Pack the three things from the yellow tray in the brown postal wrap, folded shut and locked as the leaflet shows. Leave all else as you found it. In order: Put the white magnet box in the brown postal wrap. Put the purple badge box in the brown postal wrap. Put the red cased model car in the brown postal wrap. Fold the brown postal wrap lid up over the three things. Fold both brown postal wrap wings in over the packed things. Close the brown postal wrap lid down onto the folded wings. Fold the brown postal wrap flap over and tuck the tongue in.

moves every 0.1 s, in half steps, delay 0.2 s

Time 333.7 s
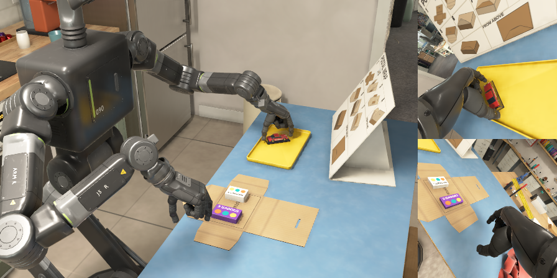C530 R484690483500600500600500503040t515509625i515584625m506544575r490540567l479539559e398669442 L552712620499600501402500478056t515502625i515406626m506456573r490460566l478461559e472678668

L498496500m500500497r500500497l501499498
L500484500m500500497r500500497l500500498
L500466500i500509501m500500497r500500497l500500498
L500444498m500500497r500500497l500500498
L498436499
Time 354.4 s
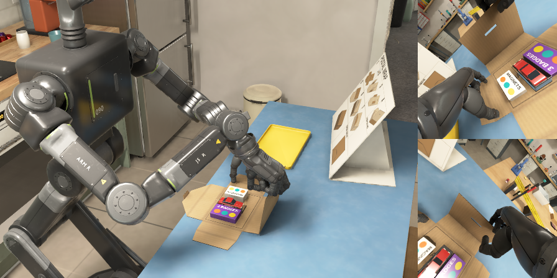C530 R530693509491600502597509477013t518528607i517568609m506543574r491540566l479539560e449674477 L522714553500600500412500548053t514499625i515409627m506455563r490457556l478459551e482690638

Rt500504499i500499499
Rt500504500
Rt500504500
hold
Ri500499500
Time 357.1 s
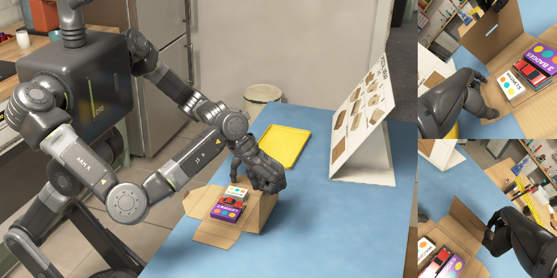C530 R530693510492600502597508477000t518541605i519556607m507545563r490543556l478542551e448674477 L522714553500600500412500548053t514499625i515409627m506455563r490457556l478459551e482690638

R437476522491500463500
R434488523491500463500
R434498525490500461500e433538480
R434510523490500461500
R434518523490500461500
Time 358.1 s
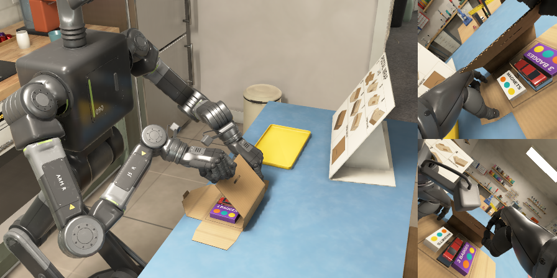C530 R504691521552584487582446481000t519541606i519556608m507545563r490543556l478542551e418693470 L522714553500600499412500548053t514499625i515408627m506455563r490457556l478459551e482690638

R462548512496500484500e446512497
R464550511497498486500
R467544508498500490500
R478528503499500494500
hold
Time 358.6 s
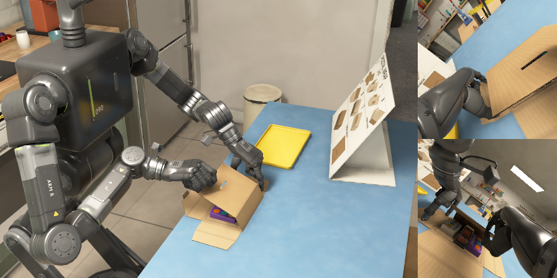C530 R494701525567573484571431483000t519540607i519556608m507545563r490543556l478542551e403697471 L522714553500600499412500548052t514499625i515408627m506455563r490457556l478459551e482690638

hold
hold
R503494489t499505497i501495497
R504486484t500501499i500499499
R508480482t500499500i500501500
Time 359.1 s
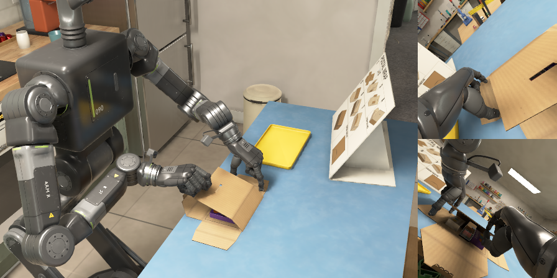C530 R492704526569570484568429484000t519540607i519556608m507545563r490543556l478542551e399698471 L522714553500600499412500548052t515499625i515409627m506455563r490457556l478459551e482690638

R508480484
R511480485t500499500i500501500
R510478483499498502500t500498500i500502500 Lt501491500
R507478478501490514500t500493501i499506500m500500502r500499501l500499501 L499514504t501495500i500505500m500501502r500501502l500500501
R501476473502480524500t499488500i499510500m500499506r500499502e514454441 L499510502t501502500i500498500m500502507r500504504l501502505
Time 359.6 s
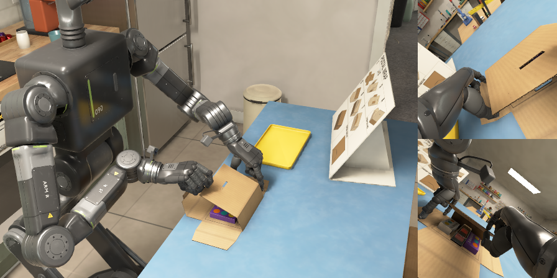C530 R493699523569571484569429484000t519539607i519558608m507545563r490543556l478542551e400697469 L522714553500600500412500548052t514499625i515408627m506455563r490457556l478459551e482690638

R499474469501474531500t498486499i498514499r500498506l501498505e519438427 L500504502t501509500i500491499m500500508r500502508
R496474468502474533500t496485500i498515500m499500506r500499504l501499504 L500500502t501506500i500494499m500500506r500501507l501502506
R495474470502474534500t498489500m499500506l501498504 L500494502t500509499i500489498m500500505
R495474470502474534500t498494500i499505500r500498503l501499503 L500488502t500507498i500492497r500500502l500500502
R495480470502472533500t500498500 L500484502500502500500t500508498i500492498r500500501l500500501
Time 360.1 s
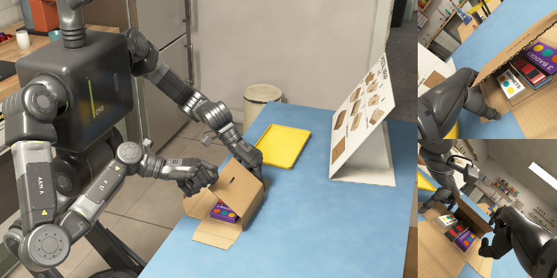C530 R492693516554584495584446497024t516521607i516576608m506544570r490541561l479539555e404686456 L522715554500600501412499548061t515504625i515402626m506456571r490460564l479461558e482690638

R494486468501472531500t500499500r500499503 L499484502500508498500t500501500i500500501l500500501
R494500468500470525500l500500501 L498482507500522498500t500498501
R496512468498468517500 L497480513498534499500t500495501i500505502
R500520465497466513500r500501501l500501501 L498478517498540499500t500496501i500504501
R500522465497466511500r500501501 L496478517498542499500t500496501i500503501
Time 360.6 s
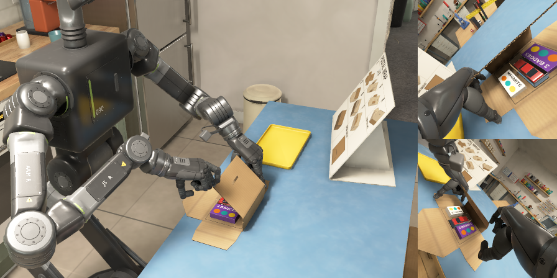C530 R490691509532595505593468519030t516516607i516579608m506544574r490539564l479538558e405668442 L522711554500600501417500556068t515510624i515398625m506456574r490460566l479461559e483689640

R501522465497468511500i500499500r500501501 L496478516498542499500t500492502i500507502m500500498r500500498l500499498
R500522465495468512500 L496478517498542499500t500496500i500504500m500500501r500500501l500499500
R499522463495468512500 L498480517498542499500i500501499m500500501r500500501l500500501
R499522463497466511500 L498480517496542499500t500498499i500501499
R501524465496466509500 L498480517496542499500i500503498
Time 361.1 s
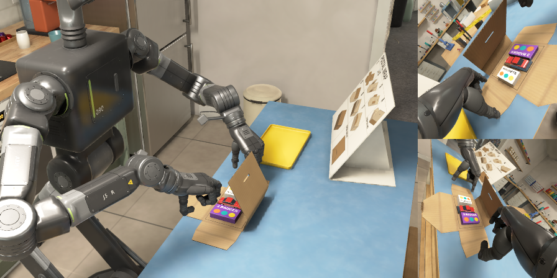C530 R490697501520598508586478545029t516516607i516578608m506544574r490540566l479539559e400656435 L521706558502600499442502581055t515501625i515406627m506456574r490460566l479460559e485681651

R502522467496466509500 L496482517498544499500t500495499
R501522479496470507500e518490500 L500494515498542500500
R502522491497474505500 L501508512498542500500t500497498i500505490
R504524499497476503500 L502516510496542501500t500495493i500504492
R505524503497476503500 L502520508496542501500t500495493i500503492
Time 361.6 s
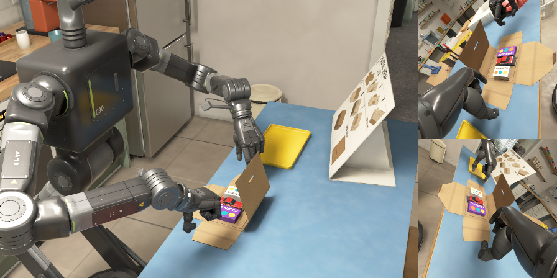C530 R490703493511599509572486568029t516516607i516578608m506544574r490540566l479539559e401650434 L521703562502600496475505597048t515497624i515411625m506456575r490460566l479461560e487673658

R503524503497476503500 L502522508498542500500t500497494i500504493
R505524503497478503500 L504524507498544500500t500495491i500505493
R505524503497478503500 L504522507498544499500t500495491i501504492
R505522503497478503500 L504520507496540499500t500495492i501503495
R501514504 L501514506498526500500t500499500i500501500
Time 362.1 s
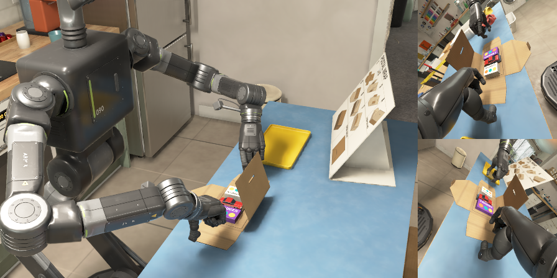C530 R492709493507599508558490581029t516516607i516578608m506544574r490540566l479539559e407653436 L522708564499600493511507599035t516488613i515420611m506456575r490460566l479461560e489672657

Lt500495499i500504499m500500498r500500498l500500498
L499498502500502500500t500498499i500501499m500500499r500500499l500500499
R498498500500500500500 Lt500496498i500503498m500500499r500500499
L498498500t501501498i500498500m500500501r500500501l501500501
hold
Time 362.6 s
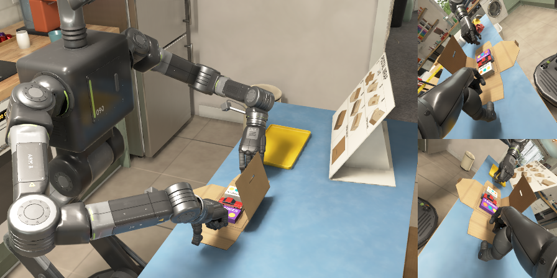C530 R492712494505600508551491585029t516516607i516578608m506544574r490540566l479539559e410655437 L522711564498600492526508596028t516483608i516424607m506456573r490460565l478461559e490673654

Lt500501500
hold
R498496500 L497498503
hold
hold
hold
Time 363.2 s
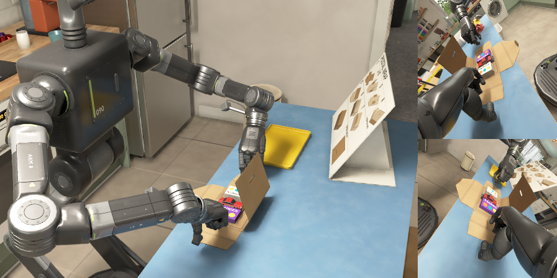C530 R492711494505600508551491585029t516516607i516578608m506544574r490540566l479539559e410655437 L522711565498600492526508596029t516483607i516422607m506456574r490460566l479461560e490673655

R492520508500502500500 L498520500500504500500
R485538516500506500500 L496538499500506500500
R488542517 L495542497500506500500
R495530512 L497530495
R500516510 L496514493
R503506512 L494504491
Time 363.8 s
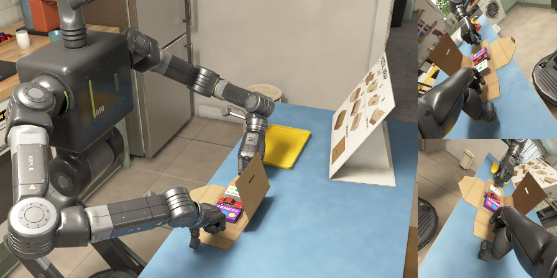C530 R491717496505600508554491584029t516516607i516578608m506544574r490540566l479539559e409657438 L522717564498600492528508595029t516483607i516422607m506456574r490460566l479461560e489675654

R503500512 L494498491
R505500511 L494498491
R502500508 L496498493
hold
R499500502
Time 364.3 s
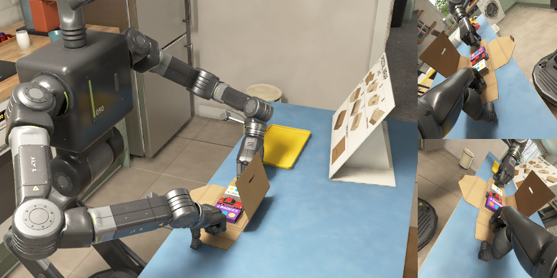C530 R491719498505600507554491584029t516516607i516578608m506544574r490540566l479539559e411658439 L521719562498600492529508595029t516483607i516422607m506456574r490460566l479461560e489676652

Lt499500499
Rt500501499
hold
R501500506t501501499 L497500497t500499499
hold
Lt501499499
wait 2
R500496506 L497494497
R500492506t500502499 L497490497
R499486504 L497486497t501498499
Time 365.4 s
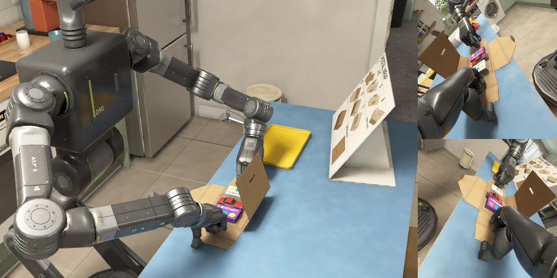C530 R492719499505600507554492584030t516516607i516578608m506544574r490540566l479539559e411658439 L521719562498600492529508595030t516484607i516422607m506456574r490460566l479461560e489676652

R499482504 L495484497
R501480506501500498500 L495484497498500500500
R502482508503500497500e501490498 L495482495496500501500t500498499
R502480510505500497500 L494482493494500501500
R502480510507500496500 L494482491492500502500
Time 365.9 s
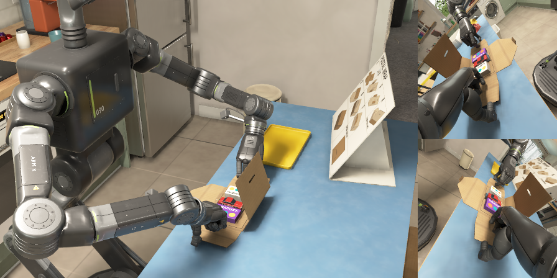C530 R492717499505600507554491584030t516516607i516578608m506544574r490540566l479539559e411658438 L521716562498600492529509595030t516484607i516422607m506456574r490460566l479461560e489676652

R503480512509500496500 L491484490493500504500
R503480514509500494500t500503499 L491484488491500504500
R506482515511500493500 L491484488489500505500t500497498
R505486513509500494500 L494488491488500503500
R499496502 L498498500
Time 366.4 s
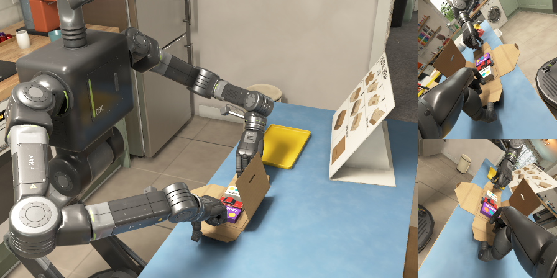C530 R492712500508599513553485583030t516516607i516578608m506544574r490540566l479539559e410656438 L520712560496599486529514595030t516484607i516422607m506456574r490460566l479461560e489675652

R494508491t500501499 L497506513500498500500t500502502i499498503
R492512485 L474496527506488500500t500504503
R493508487499500502500 L445478536510478500500t499504503
R494504491t500498501 L420458543512472497500t499505505i500496505
R495504495496500501500 L411454539516470496500i500497504
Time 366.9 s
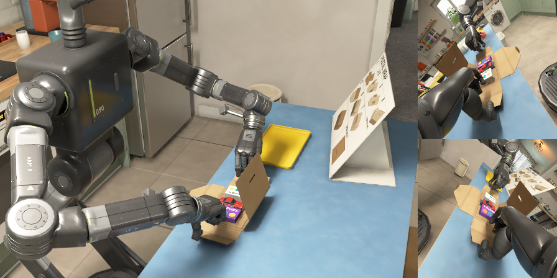C530 R492713500511598516553481583027t516519606i516578608m506544574r490540566l479539559e408657438 L518711561495598483526518595030t516484608i515421610m506456574r490460566l479461560e487675656

R497504495 L420468510520472497500t499503504i500497505
R499502494498500500500 L436486475525474500500t500502503
R499504494 L454504441531478500500t500502503
R499504496499500502500 L467512426533480500500
R500506498 L475522426531484500500
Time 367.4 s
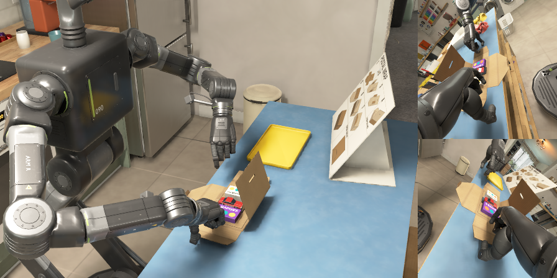C530 R491714498510599514553483583029t516517607i516578608m506544574r490540566l479539559e407657438 L499704566500600497503503600038t515489614i515416616m506456574r490460566l479461560e483670665

R500506500498500500500 L481528439525488500500
R498506500 L487536458516494500500
R499508502 L493538471508498500500
R499510502498500500500 L497536486
R499512504497500503500 L497530495
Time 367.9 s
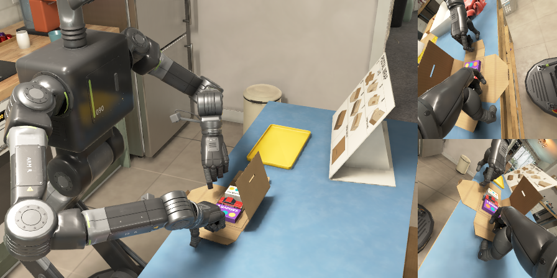C530 R491716497509599513553484583029t516517607i516578608m506544574r490540566l479539559e408658438 L494710551498598520491480598040t515491616i515416616m506456574r490460566l479461560e492681640

R503510512 L498516500
R509504518 L499508504i500499500
R512496522 L499506504i500497501
R511488520503500497500
R509478518511500493500
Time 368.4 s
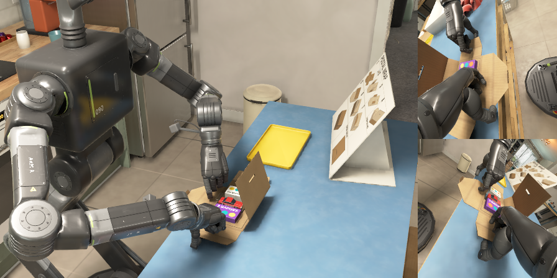C530 R491718499507599512553486583029t516517607i516578608m506544574r490540566l479539559e410659439 L493715549499598521491479597039t515491616i515418615m506456574r490460566l479461560e490683638

R506472515516500490500 Li500496502
R503470514517500487500
R503470514519500485500
R506470515523500484500t499500500 Li500495502
R509472518523500486500 Li499494502
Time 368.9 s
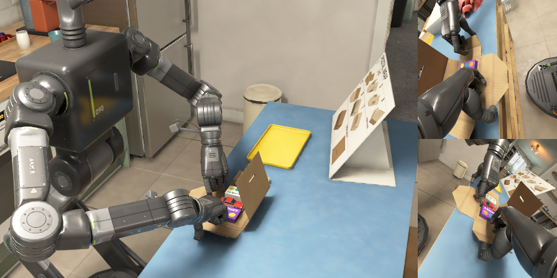C530 R494714503512597519552478582029t516516607i516578608m506544574r490540566l479539559e409660439 L493715549499598520491480598039t515491616i515418616m506456574r490460566l479461560e490683638

R509476520523500486500t500500499e489518507
R511480526521500486500e492522508
R511486528519500487500 Li500493501
R510492524517500487500
R497500495513500493500 Li500492501
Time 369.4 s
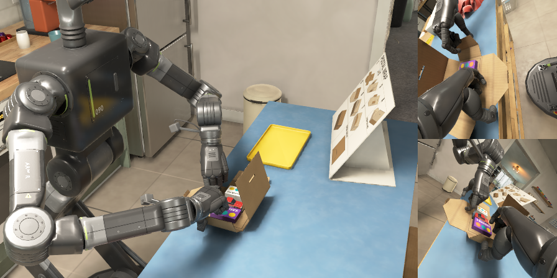C530 R496707508525589538548455575029t516516607i516578608m506544574r490540566l479539559e405665440 L493715549499598520491480598039t515491616i515418617m506456574r490460566l479461560e490683638

R480510460
R468510430505500497500
R459504419505502497500 L499506504
R452496432500504500500t500499500e442472482 L500496506i499492501
R448490457492508508500t500498501i500501501 L499482513500500500500
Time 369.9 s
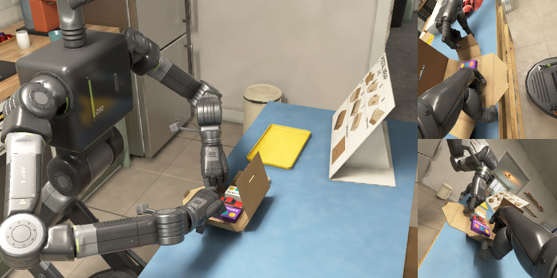C530 R494707505530583546545445570029t516517607i516578608m506544574r490540566l479539559e399669442 L493715549499598520491480598039t515491616i515417616m506456574r490460566l479461560e490683638

R448484490479510516500 L500464518
R450482515474514519500 L501454522496500499500i500502499
R466486521481510513500 L502464516i501506499
hold
R499498502 L500496502
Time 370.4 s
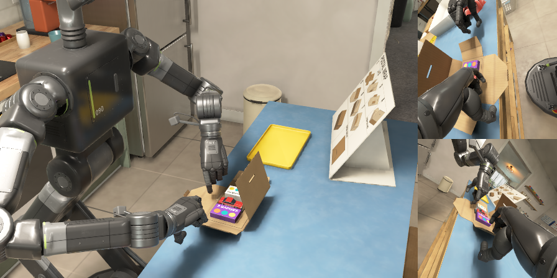C530 R482705495527590536553456572031t516515607i516579609m506544574r490540566l479539559e387658436 L493709552499598519491481598043t515491616i514410617m506456574r490460566l479461560e491681641

hold
hold
hold
hold
R501498504 L500498502
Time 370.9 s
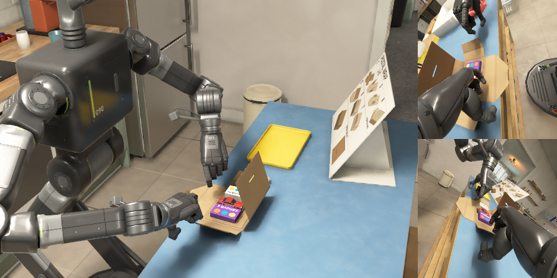C530 R480704496525591532556459572031t516515608i516579609m506544574r490540566l479539559e386655435 L493707553499598518491482598040t515491616i515415616m506456574r490460566l479461560e492680642

L502498501
hold
hold
hold
R486496520490506511500t499498503i499502503 L507490527490506500500
R473492540478512520500 L517480551480510501500
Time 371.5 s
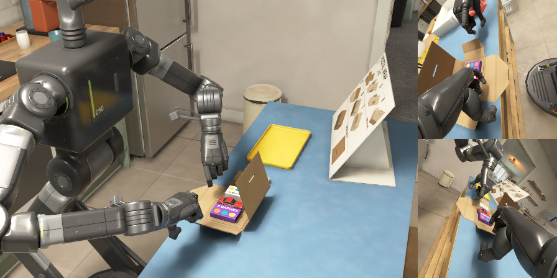C530 R480704497525591532556459572031t516515608i516579609m506544574r490540566l479539559e386655435 L494707553499598518491482598040t515491616i515415616m506456574r490460566l479461560e492680642

R468488555473516525500t499496505i499504505 L525478574471514501500
R474488560471518526500t500498503i500502503 L528482578469518499500t500498497i500502497
R487494563472520528500t500498504i500503504 L543492564471522501500t500497500i500504500
R506500565474520527500t500498503 L559504539474524502500t500499498i500502498
R528508569476522527500 L584522506480528503500t500497496i500502497
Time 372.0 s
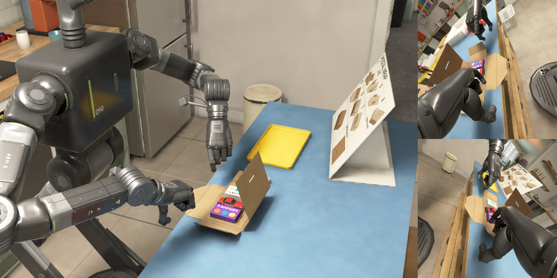C530 R473703506511599512568484571037t515511613i515583614m506544574r490540566l479539559e391651434 L498703566500600499502501600038t515489614i515417615m506456574r490460566l479461560e485672662

R543514574476520529500 L599538484484530502500t500497499i500503499m500500499r500500499l500500499
R546520569480518526500 L590542473488528503500t500500498i500500498m500501500r499500500l499500500
R539526558483514521500 L568540477494524501500t500498497i500501498
R529534542487508514500 L535532485t500498499i500502499m500500499l500500499
R519540528492502508500 L510526489501506498500t500500498i500500498m500499500l501500500
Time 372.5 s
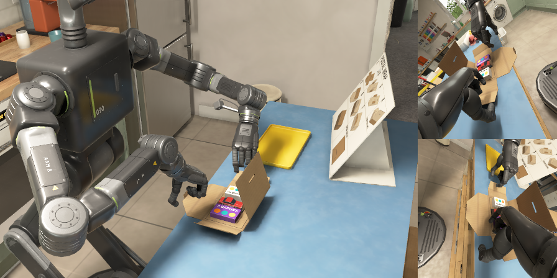C530 R480707523489599492579513559040t515509616i515585616m506544574r490540566l479539559e421662444 L518711565495599485524516596033t515487612i515420613m506457574r490460566l478461559e486672660

R508540515 L494524493503502497500t500501501i500499500r501500500
R500532506 L495522495505500497500t500498500i500502499m500500499r501500499l501500500
R498520500 L493514489t501498497i501502497m500500501r501500500
L491504482t500499499i500502499m500501500
L488496476t500497499i500503499m500500498r500500498l500500498
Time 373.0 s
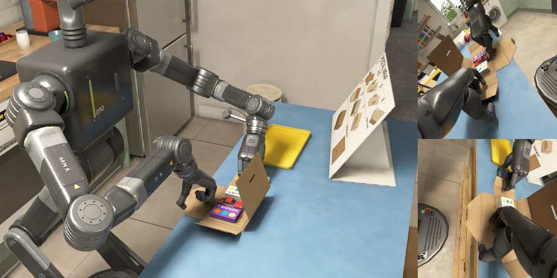C530 R483715528483598488580521557040t515509615i515584616m506544574r490540566l479539559e431667453 L521717564496599487529514595032t515485611i515421611m506456574r490460566l479461559e488675654

L488490478496500501500t500494499i500506498m500500497r499500497l500500497
L491480482488500503500t500501498i500499498m500500501r499500501l500500501
Ri500503502 L492474485483500504500t500502498i500497499l500500502
L493468487479500505500r500500502
Ri501504502 L493468487477500508500t501502499
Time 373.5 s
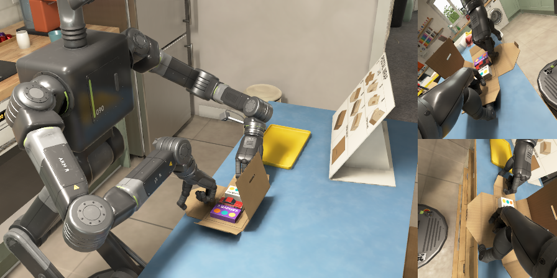C530 R484715528485598488580519557039t515509615i515583615m506544574r490540566l479539559e431667453 L519716559495598483528518594026t516482607i516425608m506457573r490460565l479461558e488677652

L492470485475500508500
L491472482475500508500
Ri500505502 L488476478475500508500t500500499
L488478476475500508500
L485486473475500508500
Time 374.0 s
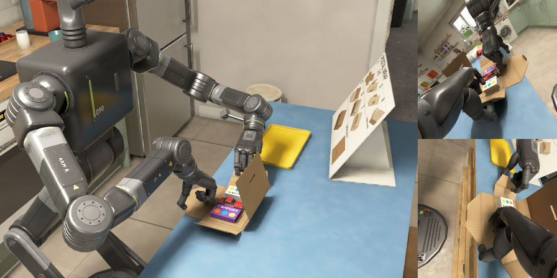C530 R484715528485598488580519557039t515509615i515583616m506544574r490540566l479539559e431667453 L517708554489592463527538588030t516484607i516423608m506457574r490460566l479461559e486679653

Ri500506501 L485490475477500508500
L498500500
L514508532494500501500
Ri500507501 L527510559496500501500
R497506497 L535506574494500501500i500502500
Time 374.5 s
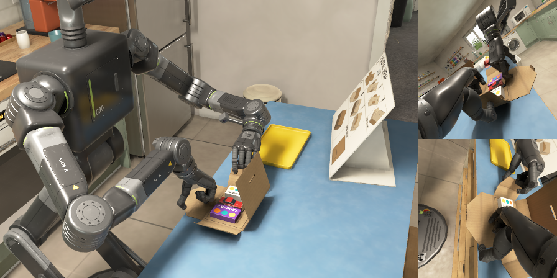C530 R484715528485598488580519557039t515509616i515583616m506544574r490540566l479539559e431667453 L515706551485584449525553581029t516484607i516423608m506457574r490460566l479461559e482684651

R495494495 L539504583491500504500i501505500
R489480488500500500500 L541504582485500506500t500501500i501507500e490488525
R480458476505498495500 L536508571483500506500t500501500i501511500
R468440461510494489500i500498500 L528512553483500504500t500498500i500502500
R459448442514490482500i500495499 L513510528488500503500t500494499i500501499m500500499r500500499l500500499
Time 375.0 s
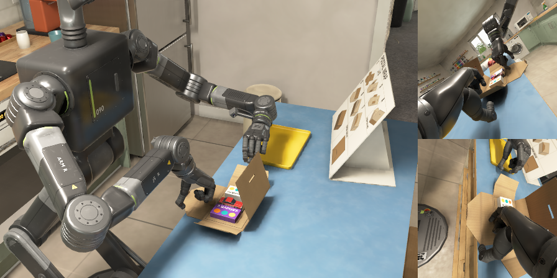C530 R482713527485598489580519557042t515509615i515589617m506544574r490540566l479539559e430667452 L524707569483579441523561576026t516484607i517429608m506457574r490460566l479461559e478682657

R453466429519486477500t500501499i500494498 Lt500497500i500504500m499500500r500500501l500500501
R456482424522482474500t500504499i500494500 Lt501494500i501505500m500500501l500500501
R466486430522482474500t500502497i500497497 Lt501490500m500500501r500500501
R487496439525484475500t500503497i500499499 L500500498t500498500
R507506447527484477500t500503500i500497499m500500499r500500499l500500499 Lt500499499i500504499m500500498r500500498l501500498
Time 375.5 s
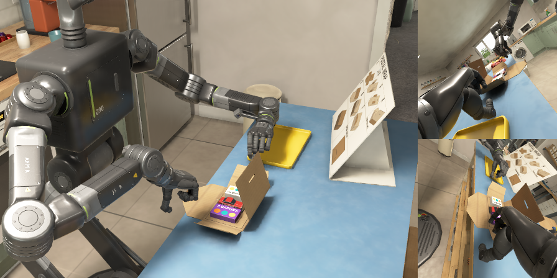C530 R474704512503600502574496567036t515512615i515582616m506544574r490540566l479539559e406658438 L527709574482575436522567571015t517476606i518435608m506457574r490460567l478461560e478683658

R520514450527486477500t501503495i501497494m500500501r500500501l500500501 Lt500503500i500501500m500499500r500500499l501500500
R524516449527488477500t501504494i501495493r500500501l500500501 Lt501497500i500501500
R526516448527488477500t501508494i501492494 Lt501496501m500500501r500500501l500500501
R526514448527488477500t500500499i500499499m501500500r500500499l500500499
R525514452529486476500t500500499i500499499r500500499l501500500 Lt500500499i500502500
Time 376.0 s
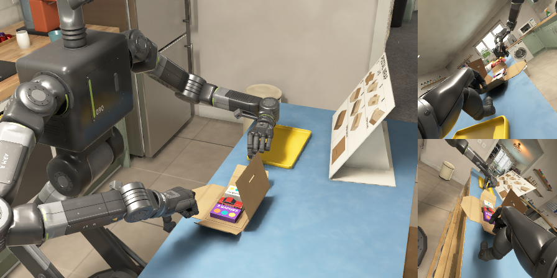C530 R477706500520594526563467571028t516517608i516577608m506544574r490540566l478539560e388652434 L527709574481575436522566572011t517472606i518437607m506456574r490460566l479461560e478683657

R526514454529486474500t501504500i501495500r501500500 Lt500500499i500501500
R528514454529486474500t502511499i502488500r500500501 Lt500499499
R528514454527488475500t501511499i501489500 Lt500496499i500503499m500500498r500500498l500500498
R520510466520492483500t501507500i500495500m499500500 Lt500499500i500500501m500499500r500500499l500500499
R509504485508496492500t500504500i500497500 Li500499501m500500501r500500501
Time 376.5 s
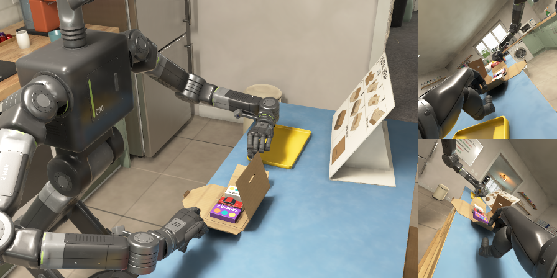C530 R485709489534580550545440565015t517525607i518566608m507544574r490540566l479539560e386664439 L527709574481575436522566572007t518469606i518438607m506457574r490460566l479461560e478683657

R501498498501498498500t499494500i500498500r500500499l500500499 Lt500500501m500500501r500500501l500500501
Rt499495500i500499500 Lt500500501
Rt500502500
Rt501504500
Rt501505500r500500501
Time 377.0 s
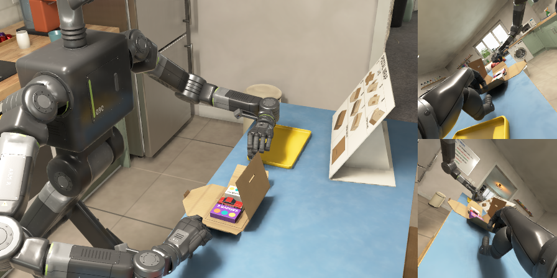C530 R487710486537574556540433562012t517526606i518562608m506544574r490540566l479539559e389670442 L527709574481575436522566572006t518468606i518438608m506456574r490460566l478461560e478683657

Rt500501499i500498499 Lt504499501i499497501m500500501
Rt501503498i501495498m500500498r500500498l500500499 Lt524487502i498480509m499498517r500500505l501500501
Rt501505497i502493497m500500497r500500497l500500497 Lt541470495i498450507m497473545r498491535l500499516
Rt501506498m500500497r500500497 Lt542454482i505433493m496421544r494449553l492478541
Rt500505499m500500497r500500497l501500497 Lt521447470i507444481m499401513r492404529l481436536
